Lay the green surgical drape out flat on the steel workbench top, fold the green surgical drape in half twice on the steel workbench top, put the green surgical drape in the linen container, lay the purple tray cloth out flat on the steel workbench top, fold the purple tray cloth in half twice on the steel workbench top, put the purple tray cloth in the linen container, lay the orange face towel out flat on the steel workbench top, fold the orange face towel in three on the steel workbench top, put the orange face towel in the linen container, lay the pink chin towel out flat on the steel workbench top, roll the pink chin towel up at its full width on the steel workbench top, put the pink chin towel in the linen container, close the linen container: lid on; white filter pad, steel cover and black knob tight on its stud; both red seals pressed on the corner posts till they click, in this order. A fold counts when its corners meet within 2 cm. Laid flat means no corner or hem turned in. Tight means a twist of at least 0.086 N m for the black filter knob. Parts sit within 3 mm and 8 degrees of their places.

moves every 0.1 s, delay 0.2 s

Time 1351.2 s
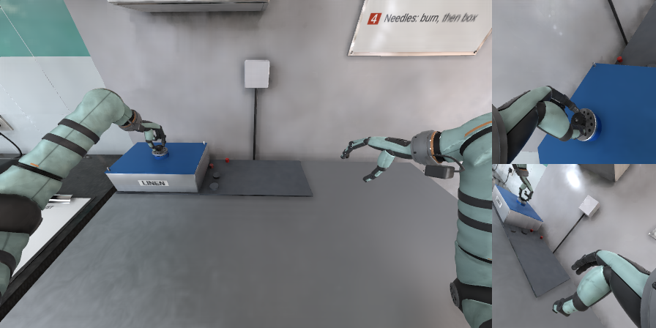C537 R573562334475595521462471588062t513502605i518577605m503577605e610590269 L423574377500600500473500404011t508477605i517444605m506463558e399557288 E501527

L500499499t501484498i500512497
Lt497496499i504501500
Lt496498500i505498500
Lt496500499i505497500
Lt499502500i501495500
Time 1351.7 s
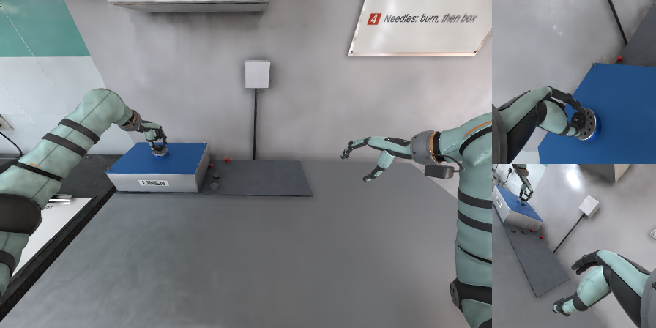C537 R573562334475595521462471588062t513502605i518577605m503577605e610590270 L423574377500600500473500404005t499474605i525449605m506463558e399557288 E501527

Lt506505500i495493500
Lt513507500i488492500
Lt516506500i485494500
Lt513501500i490499500
Lt507494499i495506499
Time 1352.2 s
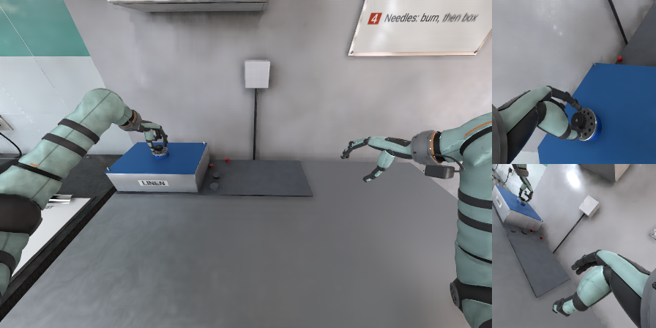C537 R573562334475595521462471588062t513502605i518577605m503577605e610590269 L423574377500600500473500404015t505479605i520440606m506463558e399557288 E501527

Lt502488498i500513498
Lt501486497i501514497
Lt498488497
Lt497489497i502511497
Lt497488497i504512497
Lt496487497i505512497
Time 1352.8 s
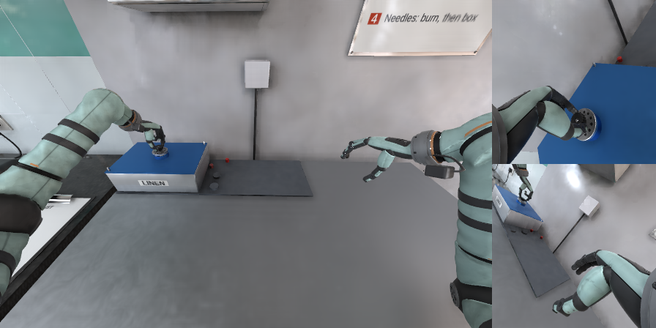C537 R573562334475595521462471588062t513502605i518577605m503577605e610590269 L423574377500600500473500404011t513477605i512443605m506463558e399557288 E501527

Lt496486497i505513497
Lt497485498i504513497
Lt498484498i502513497
Lt500483498i501513497
hold
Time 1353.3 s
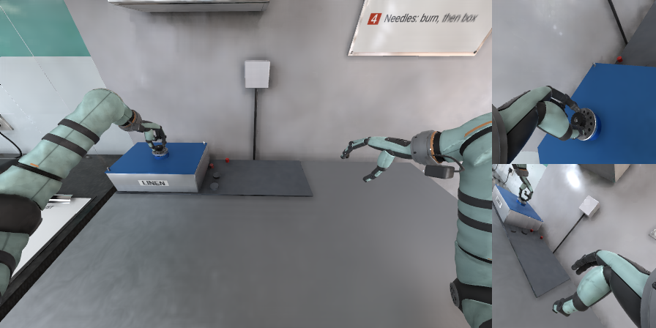C537 R573562334475595521462471588062t513502605i518577605m503577605e610590270 L423574377500600500473500404009t505476605i521447605m506463558e399557288 E501527

Lt496497499i504499500
Lt495500499i505495500
Lt497501499i504494500
Lt503504500i499493500
Lt511506500i491492500
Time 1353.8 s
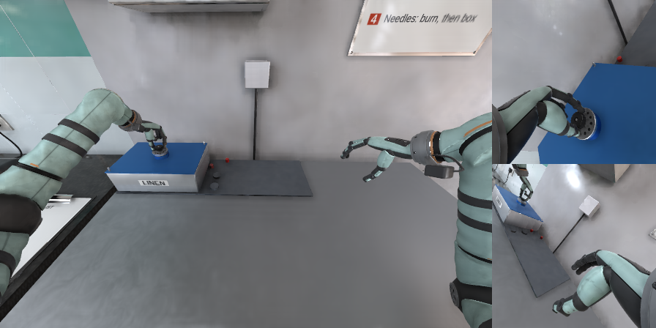C537 R573562334475595521462471588062t513502605i518577605m503577605e610590270 L423574377500600500473500404006t497474605i527448605m506463558e400557288 E501527

Lt516506500i486493500
Lt514503500i487497500
Lt508497499i492503499
Lt504490499i498510499
Lt501486498i501514498
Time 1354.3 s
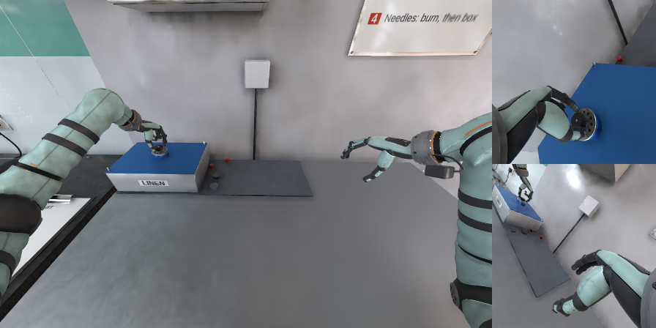C537 R573562334475595521462471588062t513502605i518577605m503577605e610590269 L423574377500600500473500404017t511480605i515439605m506463558e399557288 E501527

Lt498488498i502512498
hold
Lt497489497i503511497
Lt497488497i504512497
Lt496487497i504512497
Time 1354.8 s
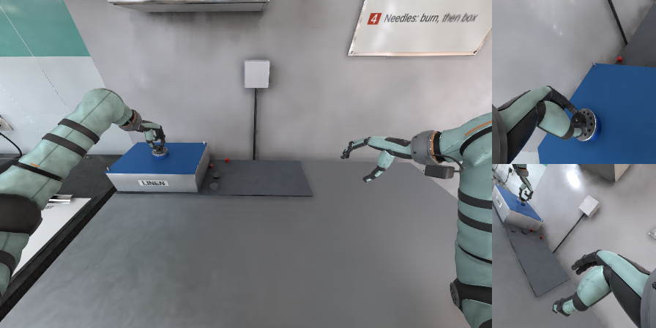C537 R573562334475595521462471588062t513502605i518577605m503577605e610590269 L423574377500600500473500404011t512477605i513444605m506463558e399557288 E501527

Lt496486497i504512497
Lt497485498i503513497
Lt499484498i502512497
Lt501484498i501512497
Lt496496499i504500500
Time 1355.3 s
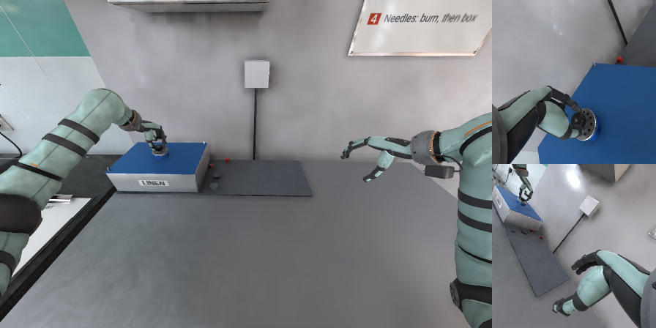C537 R573562334475595521462471588062t513502605i518577605m503577605e610590270 L423574377500600500473500404008t505476605i520447605m506463558e399557288 E501527

Lt495499499i505497500
Lt495500499i504495500
Lt499503500i500494500
Lt507506500i493492500
Lt514507500i487492500
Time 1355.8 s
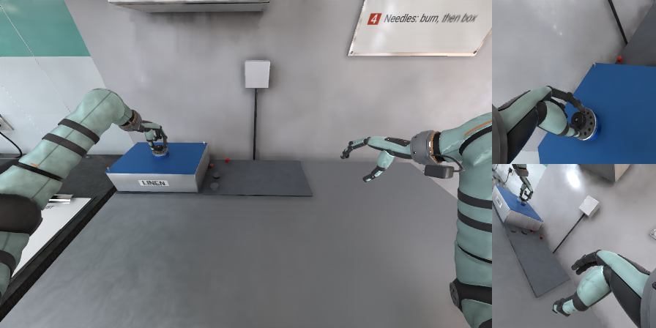C537 R573562334475595521462471588062t513502605i518577605m503577605e610590269 L423575377500600500473500404007t497474604i528447605m506463558e400557288 E501527

Lt516505500i486495500
Lt512500499i491500500
Lt506493499i497508499
Lt502487498i500513498
Lt498488498i502513498
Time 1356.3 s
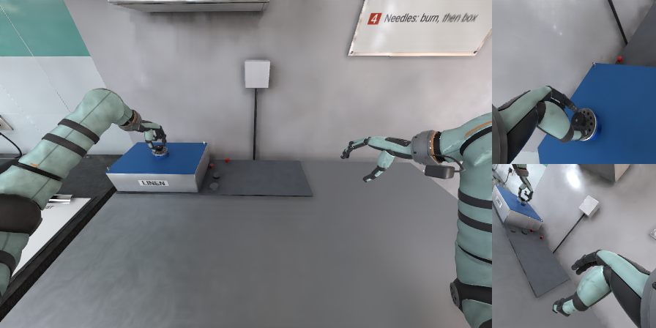C537 R573562334475595521462471588062t513502605i518577605m503577605e610590269 L423574377500600500473500404017t512480605i513439605m506463558e399557288 E501527

Lt497489498
Lt497489497i503511497
Lt497488497i503512497
Lt496487497i503512496
Lt496486497i504512496
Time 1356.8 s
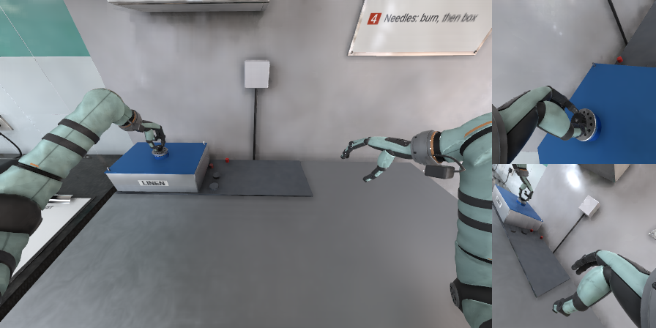C537 R573562334475595521462471588062t513502605i518577605m503577605e610590269 L423574377500600500473500404010t512476605i515444605m506463558e399557288 E501527

Lt496485498i503512497
Lt498484498i503512497
Lt499484498i500512498
Lt495495499i504501500
Lt495498499i504498500
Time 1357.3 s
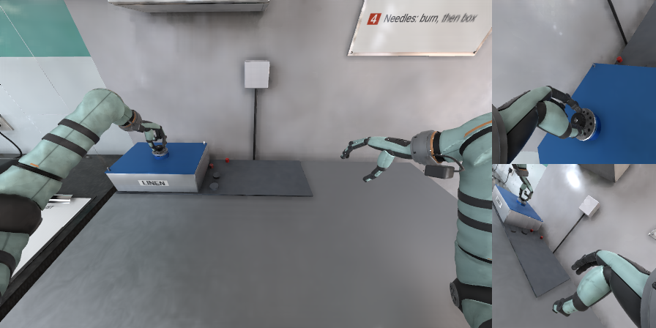C537 R573562334475595521462471588062t513502605i518577605m503577605e610590270 L423574377500600500473500404006t504475605i523449605m506463558e399557289 E501527

Lt494499499i505496500
Lt497501499i502495500
Lt504504500i496493500
Lt512507500i489492500
Lt516506500i485494500
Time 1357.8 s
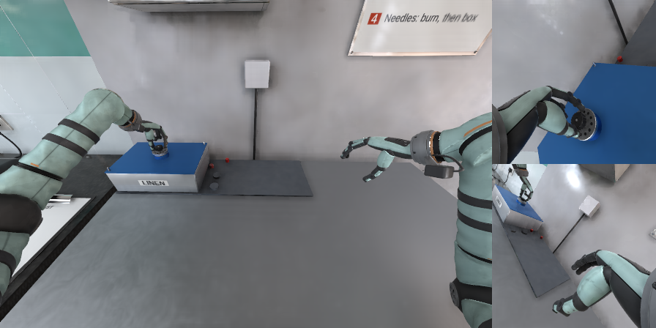C537 R573562334475595520462471588062t513502605i518577605m503577605e610590269 L423575377500600500473500404008t497475605i528446605m506463558e400557288 E501527

Lt513503499i489498500
L500499499t508496499i495505500
Lt503489498i500511498
Lt501486498i501514498
Lt498488498
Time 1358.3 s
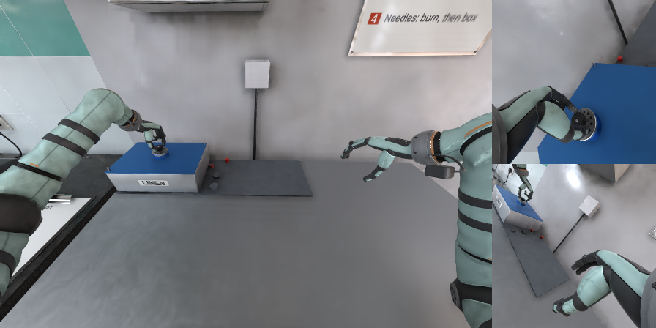C537 R573562334475595521462471588062t513502605i518577605m503577605e610590269 L423575377500600500473500404016t513480604i513440605m506463558e399557288 E501527

Lt497489497i502512497
Lt496489497i503512497
Lt496488497i504512496
Lt496487497i504512496
Lt496485498i504512497
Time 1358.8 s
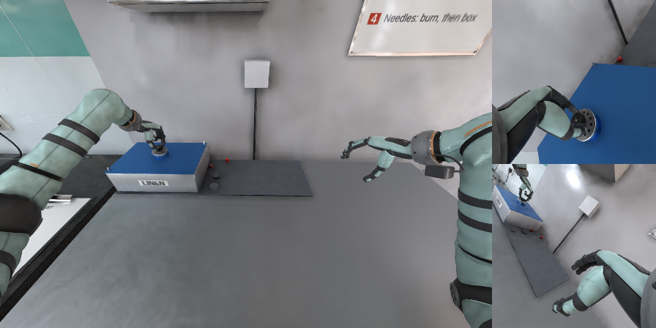C537 R573562334475595521462471588062t513502605i518577605m503577605e610590269 L423575377500600500473500404011t512477605i514444606m506463558e399557288 E501527

Lt497484498i503512497
Lt498484498i502512497
Lt500484497i500512497
Lt495496499i504500500
Lt494499499i505497500
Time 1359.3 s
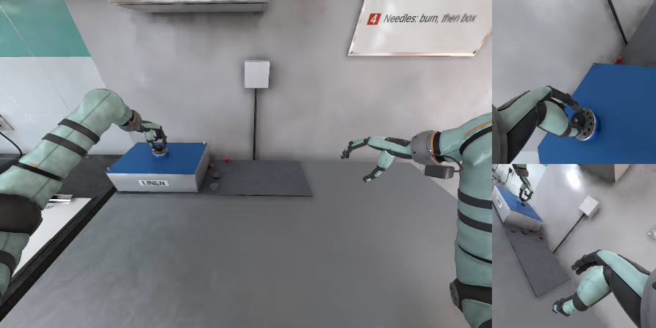C537 R573562334475595521462471588062t513502605i518577605m503577605e610590270 L423574377500600500473500404007t504475605i522448605m506463558e399557289 E501527

Lt495500499i504495500
Lt501503499i500493500
Lt509506500i492492500
Lt515507500i486493500
Lt515505500i486496500
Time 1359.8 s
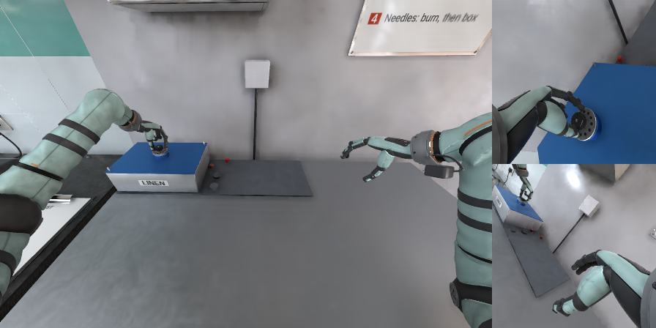C537 R573562334475595520462471588062t513502605i518577605m503577605e610590269 L423575377500600500473500404008t497475604i528445605m506463558e400557288 E501527

Lt510499500i492502500
Lt505491499i498509499
Lt501486498i501514498
Lt498488498i502513498
hold
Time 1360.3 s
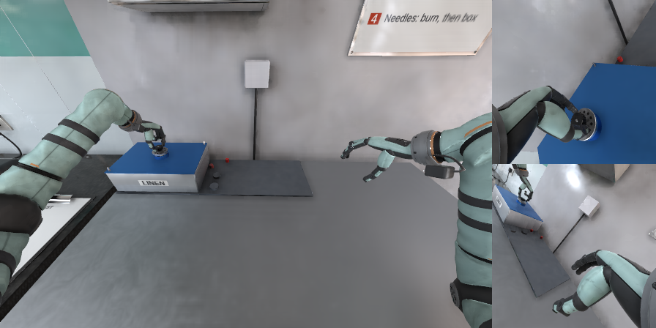C537 R573562334475595521462471588062t513502605i518577605m503577605e610590269 L423575377500600500473500404014t514478605i513441605m506463558e399557288 E501527

Lt497488497i503512497
Lt496488497
Lt496487497i504512496
Lt496486497i504512496
Lt497485498i504512497
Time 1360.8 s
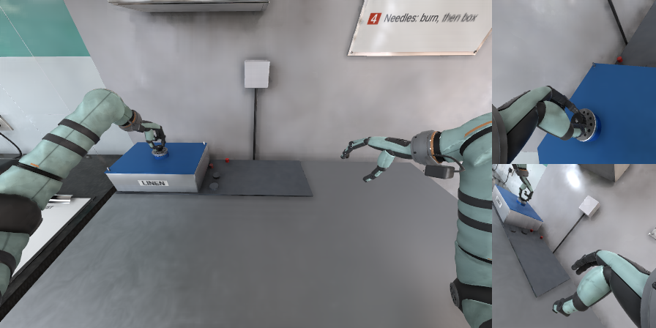C537 R573562334475595521462471588062t513502605i518577605m503577605e610590269 L423575377500600500473500404010t511477605i515444606m506463558e399557288 E501527

Lt498484497i502512497
Lt499484498
Lt494495499i503501500
L500499500t494498499i505498500
Lt494499499i505496501
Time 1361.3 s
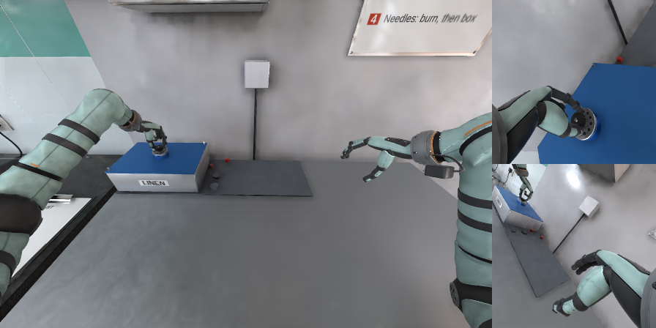C537 R573562334475595521462471588062t513502605i518577605m503577605e610590270 L423574377500600500473500404006t503474605i523450605m506463558e399557289 E501527

Lt498501499i502495500
Lt505505500i495492500
Lt513507500i488492500
Lt516506500i485494500
Lt512501499i489499500
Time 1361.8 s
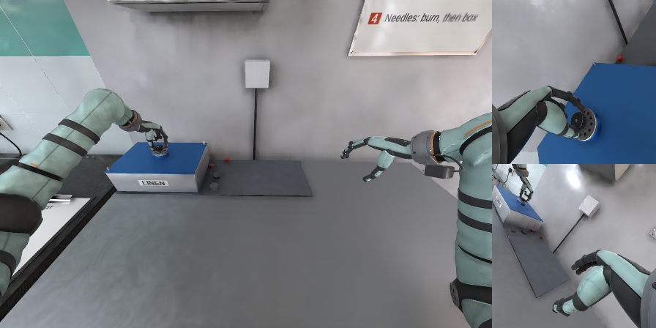C537 R573562334475595521462471588062t513502605i518577605m503577605e610590269 L423575377500600500473500404011t500477605i525443605m506463558e400557288 E501527

Lt506494499i495506499
Lt502488498i500512498
Lt501487498i502514498
Lt498489498
Lt497489497i502512497
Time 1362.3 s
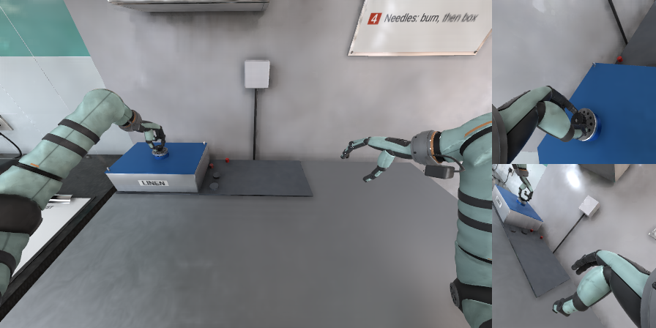C537 R573562334475595521462471588062t513502605i518577605m503577605e610590269 L423575377500600500473500404012t513477604i512442605m506463558e399557288 E501527

Li503512497
Lt496488497i504512496
Lt496486497i505512496
Lt496485498i504512497
Lt497484498i503512497
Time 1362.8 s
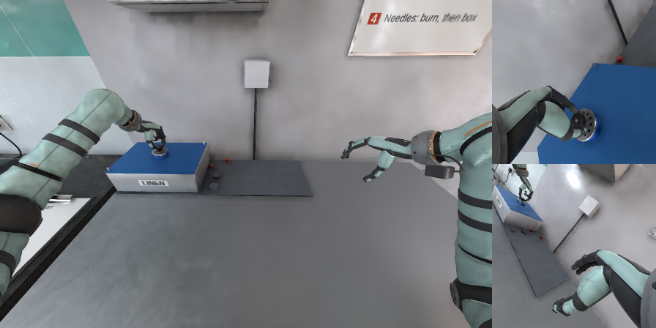C537 R573562334475595521462471588062t513502605i518577605m503577605e610590269 L423575377500600500473500404010t510477605i516445605m506463558e399557288 E501527

Lt499484498i501512498
Li500511497
Lt495497499i504499500
Lt494500499i505496500
Lt496501499i504495500
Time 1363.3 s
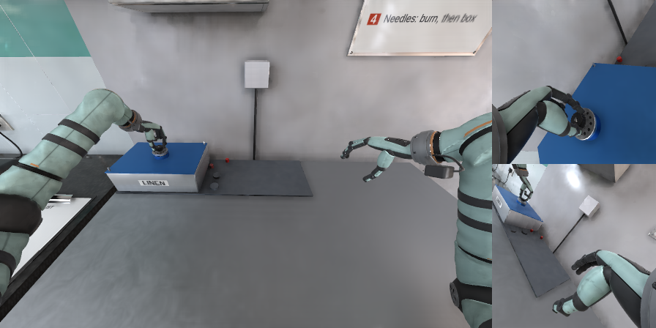C537 R573562334475595521462471588062t513502605i518577605m503577605e610590270 L423574377500600500473500404005t502474605i523450605m506463558e399557289 E501527

Lt502504500i498493501
Lt511506500i491492500
Lt515506500i485493500
Lt514503500i487497500
Lt509497499i493503499
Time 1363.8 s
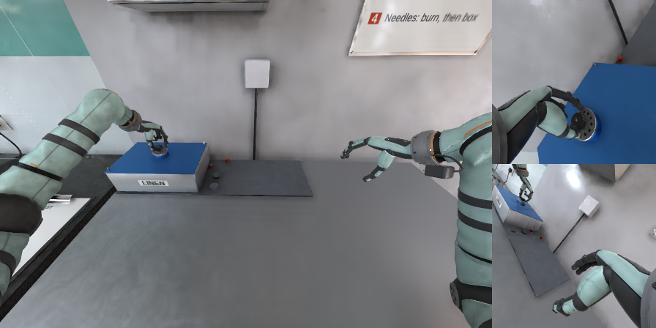C537 R573562334475595521462471588062t513502605i518577605m503577605e610590269 L423575377500600500473500404013t503478605i522441606m506463558e399557288 E501527

Lt504491498i499510498
Lt501487497i501514497
Lt498488498i502513498
hold
Lt497488497i503512497
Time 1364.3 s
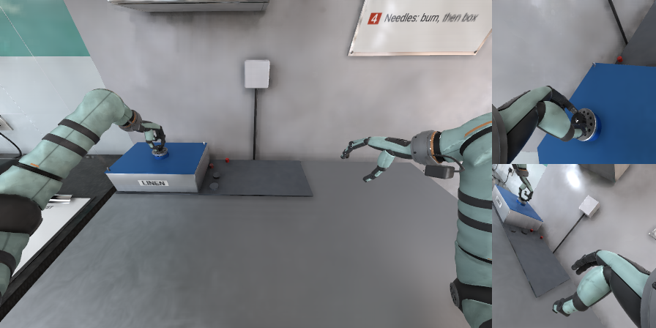C537 R573562334475595521462471588062t513502605i518577605m503577605e610590269 L423575377500600500473500404011t514477604i512443605m506463558e399557288 E501527

Lt497488497i504512497
Lt496487497i505512496
L499499499t496486498i504512497
Lt496485498i503512497
Lt498484498i502512497
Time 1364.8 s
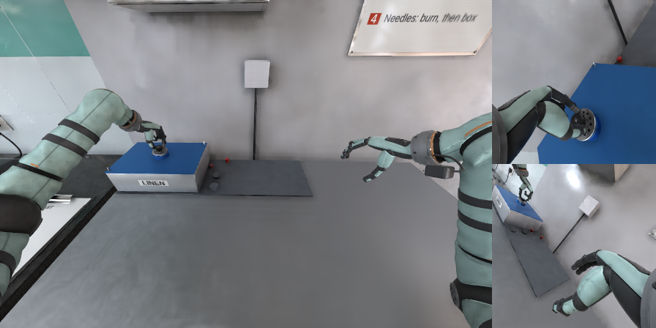C537 R573562334475595521462471588062t513502605i518577605m503577605e610590270 L423575377500600500473500404009t509476605i518446605m506463558e399557288 E501527

hold
Lt495496499i503500500
Lt494499499i504496501
Lt494500499i504495501
Lt499502499i501493500
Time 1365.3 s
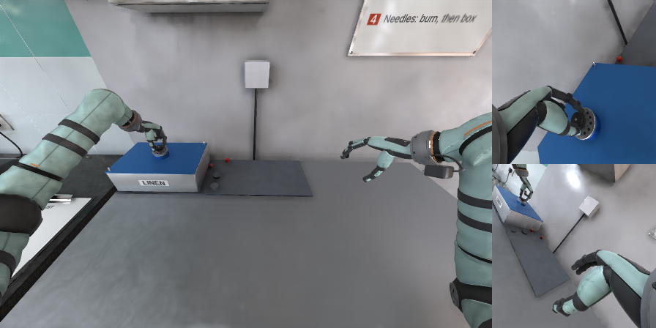C537 R573562334475595521462471588062t513502605i518577605m503577605e610590270 L423575377500600500473500404005t500474605i525450605m506463558e399557289 E501527

Lt507505500i494492500
Lt514507500i487492500
Lt516506500i486495500
Lt511500500i490501500
Lt505493499i496508499
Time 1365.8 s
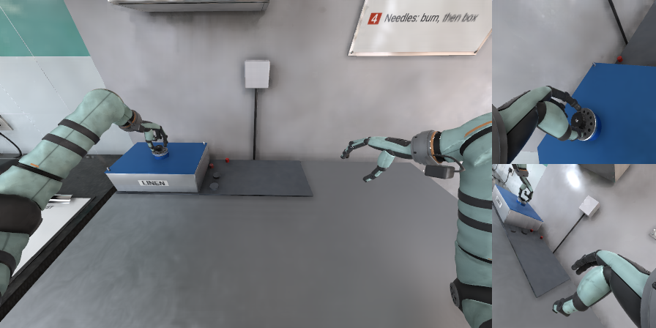C537 R573562334475595521462471588062t513502605i518577605m503577605e610590269 L423575377500600500473500404016t506480605i519440605m506463558e399557288 E501527

Lt502487498i501513498
Lt498487497i502513497
hold
Lt497489497i502512497
Lt497488497i503512497
Lt496487497i504512497
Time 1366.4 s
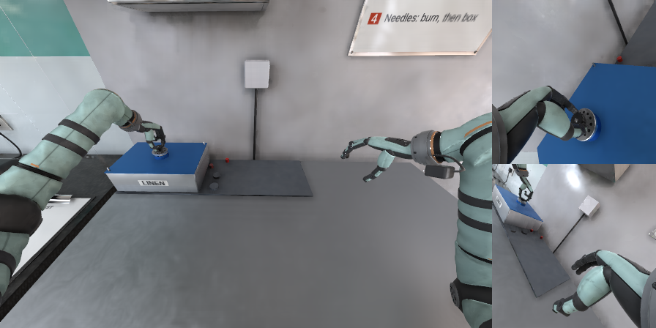C537 R573562334475595521462471588062t513502605i518577605m503577605e610590269 L423575377500600500473500404011t512477605i513443605m506463558e399557288 E501527

Li505513497
Lt496485498i504513497
Lt497484498i503512497
Lt498484498i501512497
Lt494495499i504501500
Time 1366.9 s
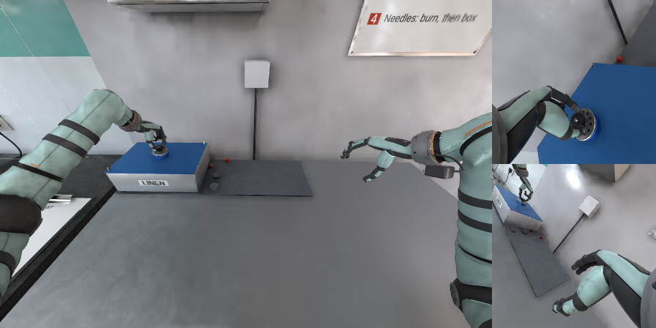C537 R573562334475595521462471588062t513502605i518577605m503577605e610590270 L423575377500600500473500404009t508476605i520447605m506463558e399557288 E501527

Lt493497499i504498501
Lt493499499i505495501
Lt497501499i503495500
Lt504504500i496493500
Lt512506500i489492500
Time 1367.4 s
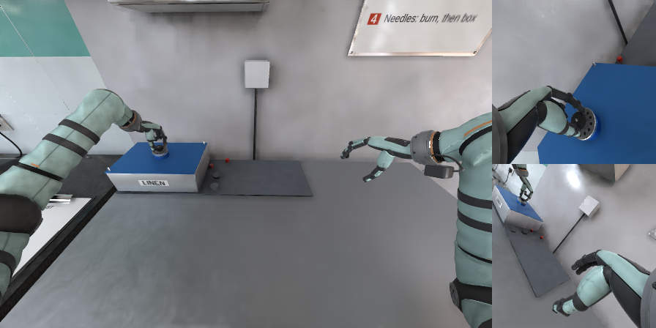C537 R573562334475595520462471588062t513502605i518577605m503577605e610590269 L423575377500600500473500404007t497475605i527447606m506463558e400557288 E501527

Lt516506500i485493500
Lt513502499i489498499
Lt507496499i494505499
Lt503489498i499511498
Lt501487498i501514498
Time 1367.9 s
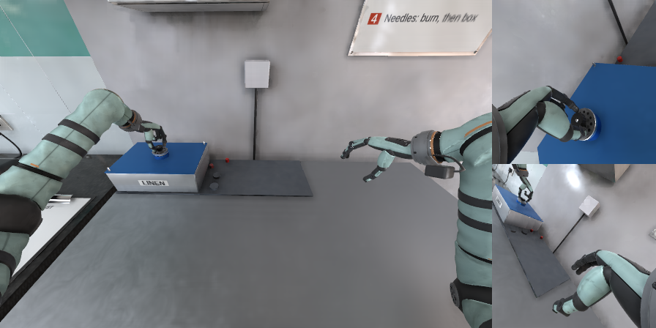C537 R573562334475595521462471588062t513502605i518577605m503577605e610590269 L423575377500600500473500404017t512480605i514439606m506463558e399557288 E501527

Lt498489498
Lt497489497i502511497
Li503511497
Lt496488497i504512497
Lt496487497i505512497
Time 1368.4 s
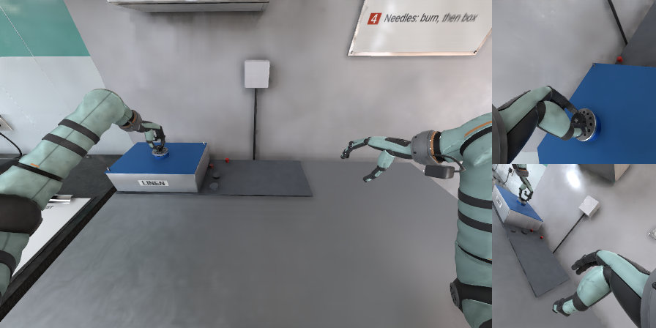C537 R573562334475595521462471588062t513502605i518577605m503577605e610590269 L423575377500600500473500404011t513476605i513444605m506463558e399557288 E501527

Lt495486498i505512497
Lt496485498i504513497
Lt496484498
Li500511497
Lt492496498i503499500
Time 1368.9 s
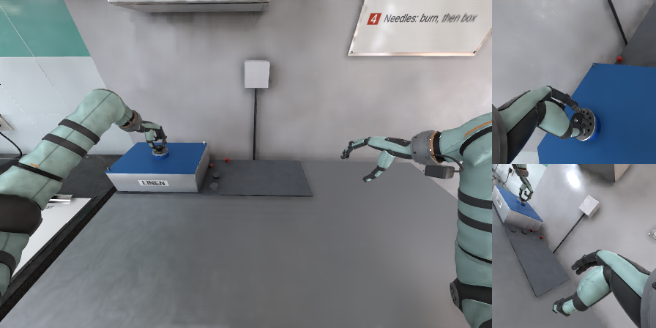C537 R573562334475595521462471588062t513502605i518577605m503577605e610590270 L423575377500600500473500404008t508476606i521448605m506463558e399557288 E501527

Lt490498498i505496500
Lt491499498i504495500
Lt498502499i500493500
Lt508505500i492492501
Lt515507500i486492500
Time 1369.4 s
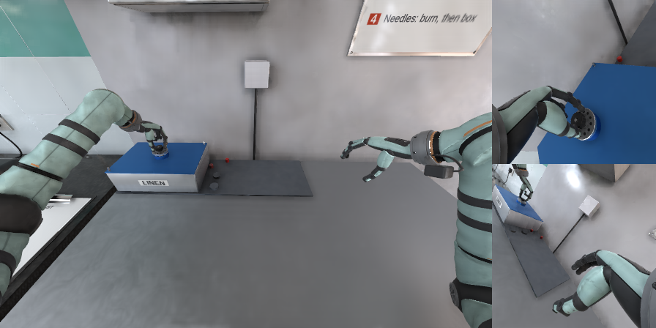C537 R573562334475595521462471588062t513502605i518577605m503577605e610590270 L423575377500600500473500404007t498475605i527447605m506463558e399557288 E501527

Lt515505500i486495500
Lt510498499i492502499
Lt505491498i498509499
L500499499t502486498i501514498
Lt498488498i502513498
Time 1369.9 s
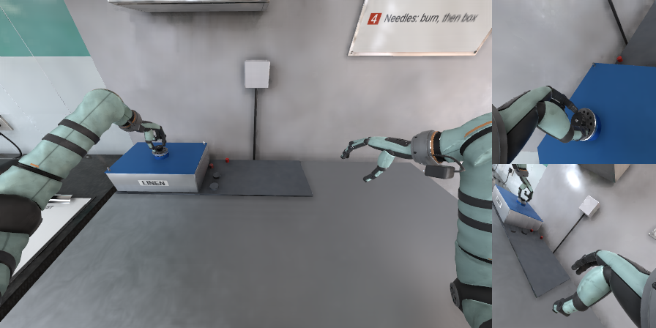C537 R573562334475595521462471588062t513502605i518577605m503577605e610590269 L423575377500600500473500404017t513480605i513439605m506463558e399557288 E501527

hold
Lt497488497i503511497
Lt497488497i503512497
Lt496486497i504512497
Lt495485497i504513496
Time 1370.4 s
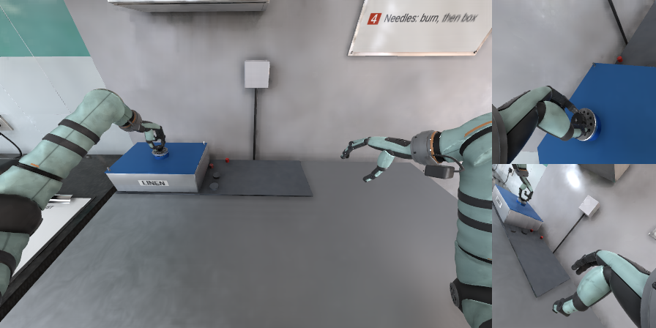C537 R573562334475595521462471588062t513502605i518577605m503577605e610590269 L423575377500600500473500404011t512477605i515444605m506463558e399557288 E501527

Li504513497
Lt496484498i503514497
Lt497483498i501514497
Lt492494499i504500500
Lt491497498i506496500
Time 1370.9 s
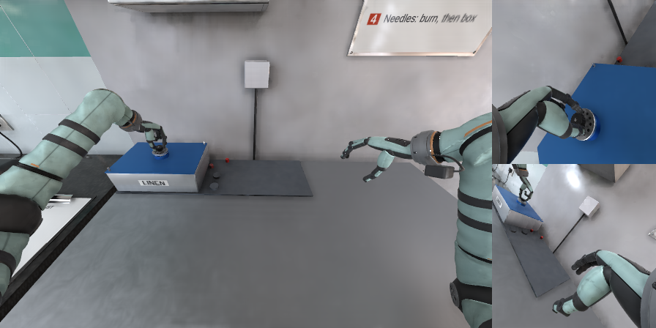C537 R573562334475594521462471588062t513502605i518577605m503577605e610590270 L423574377500600500473500404007t507476606i522450605m506463558e399557289 E501527

Lt491498498i506494500
Lt496501499i502494501
Lt504504499i495492500
Lt513506500i488492500
Lt516505500i485494500
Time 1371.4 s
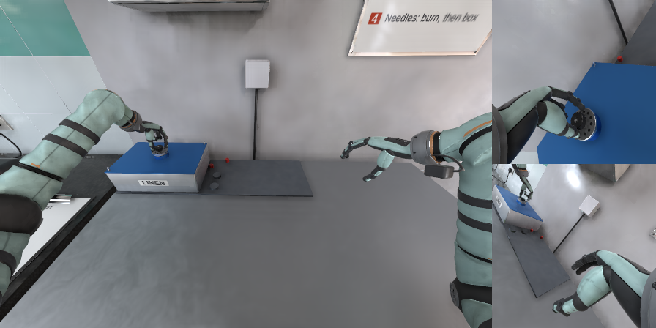C537 R573562334475595520462471588062t513502605i518577605m503577605e610590269 L423575377500600500473500404009t497476605i528445605m506463558e400557288 E501527

Lt512501500i489499500
L500498499t506494499i495506500
Lt502488498i500513498
Lt501486497i502514497
Lt498488497
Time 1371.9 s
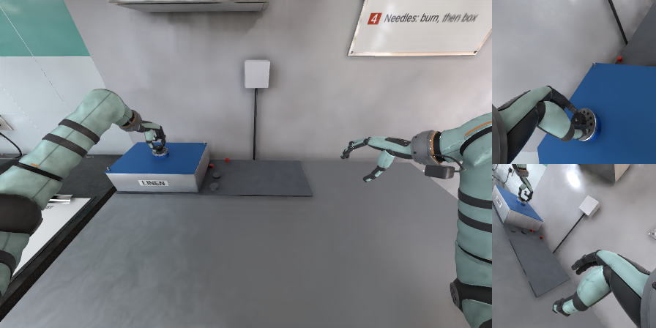C537 R573562334475595521462471588062t513502605i518577605m503577605e610590269 L423575377500600500473500404014t514478605i512442605m506463558e399557288 E501527

Lt497489497i502511497
Lt496488497i503511497
Lt495487497i504512497
Lt495486497i505512497
Lt494485497i504512497
Lt494484498i503513497
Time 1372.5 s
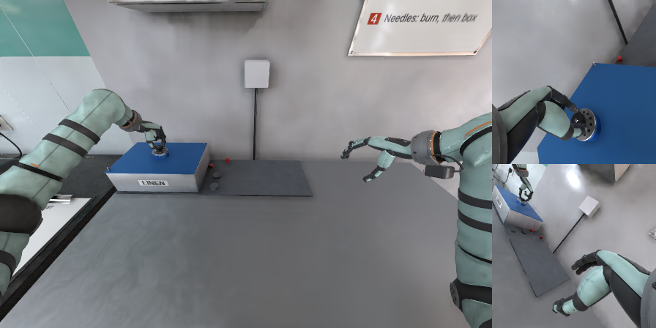C537 R573562334475595521462471588062t513502605i518577605m503577605e610590269 L423575377500600500473500404010t512477605i517445605m506463558e399557288 E501527

hold
Lt496484497i501509498
Lt488496498i505496501
Lt487498498i507494501
Lt488499498i505492501
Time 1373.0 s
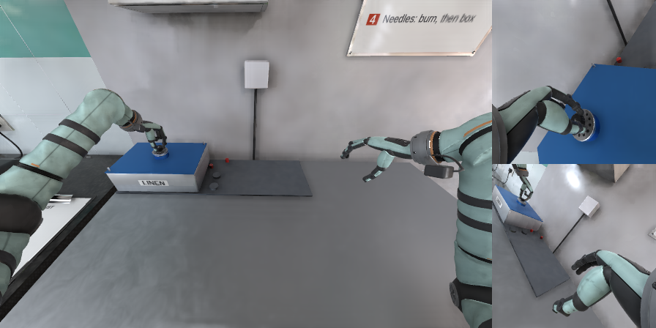C537 R573562334475594521462471588062t513502605i518577605m503577605e610590270 L423574377500600500473500404005t509475607i523453604m506463558e399557289 E501527

Lt499502498i499492500
Lt509505499i491491500
Lt515505499i486493500
Lt514503500i487497500
Lt508497499i492503499
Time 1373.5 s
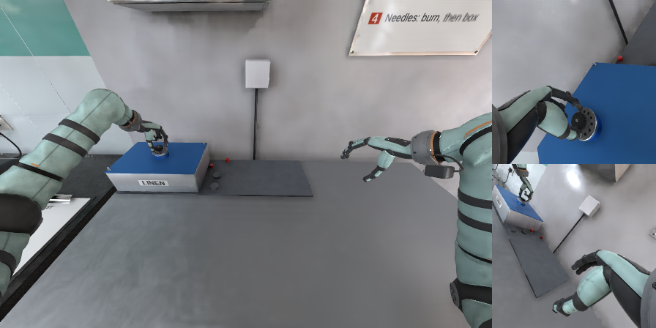C537 R573562334475595521462471588062t513502605i518577605m503577605e610590269 L423575377500600500473500404014t503478605i522441605m506463558e400557288 E501527

Lt503490499i498510499
Lt501486498i501514498
Lt498488498i502512498
hold
Lt497489497i503511497
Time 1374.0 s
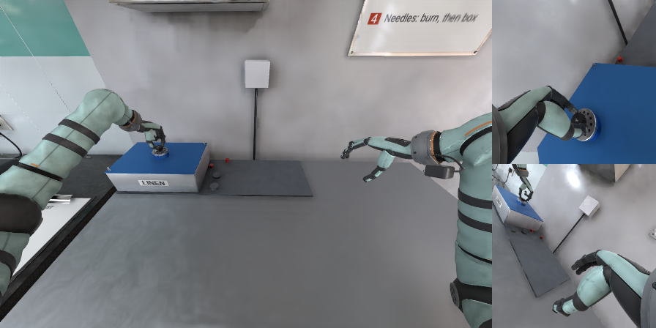C537 R573562334475595521462471588062t513502605i518577605m503577605e610590269 L423575377500600500473500404011t514477605i513444605m506463558e399557288 E501527

Lt496488497i504511497
Lt495487497i505512497
Lt494486497i504512497
Lt494485498i503513497
Lt494484498i502513497
hold
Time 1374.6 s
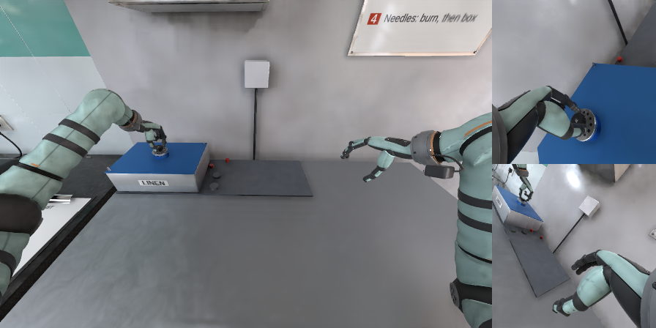C537 R573562334475595521462471588062t513502605i518577605m503577605e610590270 L423574377500600500473500404010t512476605i519446605m506463558e399557288 E501527

Lt497488498i501505499
Lt493493498i503499500
Lt488498498i506494501
Lt487499498i506492501
Lt492500498i501491501
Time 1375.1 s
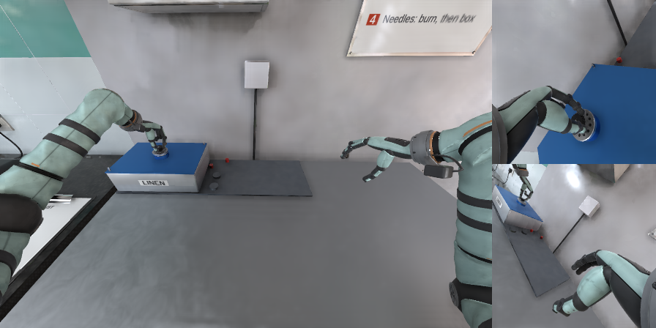C537 R573562334475594521462471588062t513502605i518577605m503577605e609590270 L423574377500600500473500404005t509476607i524453604m506463558e399557289 E501527

Lt504504499i493491500
Lt512505499i487492500
Lt513504499i487495500
Lt500500501i500501500m500500501
Lt504502500i497500500m500501504
